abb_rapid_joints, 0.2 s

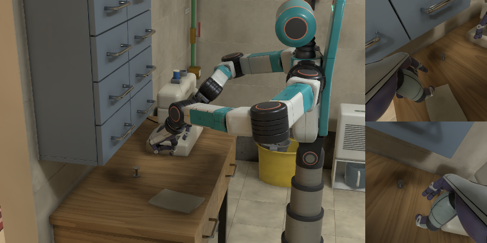R joints 79 29 -91 117 -144 81 -70, 502 27 144, 6 30 -95, 98 -22 -1, 45, tips 15 17 122, 24 78 123, 6 78 123, -8 31 78, -18 32 70. L joints 98 81 -103 117 86 -44 33, 472 280 185, -11 -30 -95, -98 18 6, 10, tips 16 -34 122, 21 -88 123, 6 -30 86, -8 -26 72, -17 -29 64. Torso joints 400. Camera 34 1845 905, 22 -91 -35, -97 -24 0
T_ROB_R: MoveAbsJ [79.1,29.2,-90.8,116.8,-144.5,81.3,-69.9], vmax, fine, tool0;
T_ROB_R: g_MoveTo 45.2;
T_ROB_R: Set_thumb [14.6,17.5,122.0];
T_ROB_R: Set_index [23.9,77.7,123.4];
T_ROB_R: Set_middle [6.4,77.6,122.7];
T_ROB_R: Set_ring [-8.3,31.4,78.1];
T_ROB_R: Set_little [-18.1,32.4,70.3];
T_ROB_L: MoveAbsJ [97.9,81.2,-103.3,116.9,85.8,-43.9,32.5], vmax, fine, tool0;
T_ROB_L: g_MoveTo 9.7;
T_ROB_L: Set_thumb [16.2,-33.9,122.4];
T_ROB_L: Set_index [21.2,-87.7,123.0];
T_ROB_L: Set_middle [5.5,-29.7,86.4];
T_ROB_L: Set_ring [-8.3,-25.9,72.5];
T_ROB_L: Set_little [-17.4,-29.0,64.2];
Set_torso [399.7];

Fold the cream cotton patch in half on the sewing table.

T_ROB_R: MoveAbsJ [75.8,25.3,-92.0,107.8,-148.7,74.6,-70.0], vmax, fine, tool0;
T_ROB_R: g_MoveTo 45.4;
T_ROB_R: Set_thumb [14.7,16.9,122.0];
T_ROB_R: Set_index [23.9,78.1,123.4];
T_ROB_R: Set_ring [-8.4,31.2,77.2];
T_ROB_R: Set_little [-18.2,32.6,70.3];
T_ROB_L: MoveAbsJ [95.4,80.3,-108.4,114.4,86.5,-35.9,29.1], vmax, fine, tool0;
T_ROB_L: g_MoveTo 8.3;
T_ROB_L: Set_thumb [15.4,-35.0,122.0];
T_ROB_L: Set_index [21.2,-87.9,123.1];
T_ROB_L: Set_middle [5.6,-28.9,85.2];
T_ROB_L: Set_ring [-8.6,-25.9,72.2];
T_ROB_L: Set_little [-16.4,-28.9,63.9];
